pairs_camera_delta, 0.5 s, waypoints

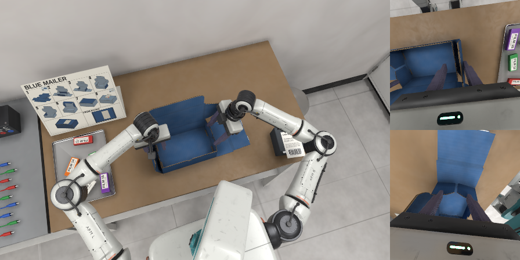R 78 14 1173, -36 43 83, 32 89 -33, 75. L -155 75 1113, -1 36 93, -95 29 -12, 52. Base. Camera 1181, 1 -37 -93

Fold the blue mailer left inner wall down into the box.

R: position x=+1 y=+9 z=+23 rotation rx=-0.6 ry=+1.8 rz=-0.7 grip=+2 | L: position x=+57 y=-17 z=+15 rotation rx=-0.2 ry=+0.0 rz=+0.0 grip=-1 | base forward=+0 left=+0 turn_left=+0.0
